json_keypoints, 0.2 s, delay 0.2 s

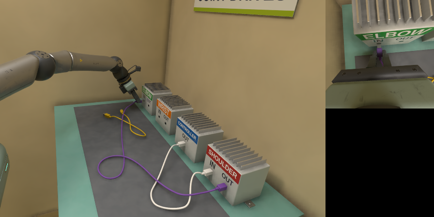R 671 502 49, 53 -3 -85, -2 -100 3, 15. Camera 301 -509 484, 42 81 -41, 90 -43 8
{"arm": {"points": [607.3, 505.9, 150.5, 671.3, 519.5, 48.4, 670.7, 484.6, 49.3]}}

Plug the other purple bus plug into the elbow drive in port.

{"arm": {"points": [619.2, 505.6, 151.2, 683.4, 515.3, 49.3, 682.8, 488.3, 50.0]}}
